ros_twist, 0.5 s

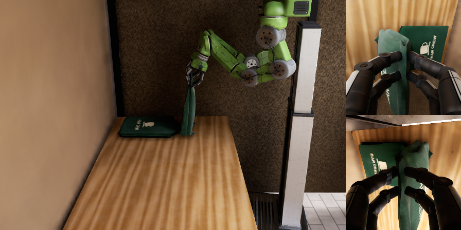R 527 -134 1128, 38 6 -92, -91 -13 -38, 4, tips 19 -13 147, 18 8 145, -18 8 145, -18 -12 146. L 496 57 1129, 38 7 -92, 91 13 39, 4, tips 19 12 146, 18 -8 146, -18 -9 146, -18 11 146. Base. Camera 187 2011 1731, 20 -91 -37, -98 -20 -3

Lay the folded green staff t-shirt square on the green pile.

right_twist: {linear: {x: 0.046, y: 0.009, z: -0.035}, angular: {x: -0.02, y: 0.06, z: 0.01}}
right_gripper: {position: 0.001}
right_thumb: {thumb_x: 0.000, thumb_y: 0.000, thumb_z: 0.000}
right_index: {index_x: 0.000, index_y: 0.000, index_z: 0.000}
right_middle: {middle_x: 0.000, middle_y: 0.000, middle_z: 0.000}
right_ring: {ring_x: 0.000, ring_y: 0.000, ring_z: 0.000}
left_twist: {linear: {x: 0.049, y: 0.008, z: -0.038}, angular: {x: -0.02, y: 0.08, z: 0.00}}
left_gripper: {position: 0.000}
left_thumb: {thumb_x: 0.000, thumb_y: 0.000, thumb_z: 0.000}
left_index: {index_x: 0.000, index_y: 0.000, index_z: 0.000}
left_middle: {middle_x: 0.000, middle_y: 0.000, middle_z: 0.000}
left_ring: {ring_x: 0.000, ring_y: 0.000, ring_z: 0.000}
cmd_vel: {linear: {x: 0.000, y: 0.000}, angular: {z: 0.000}}
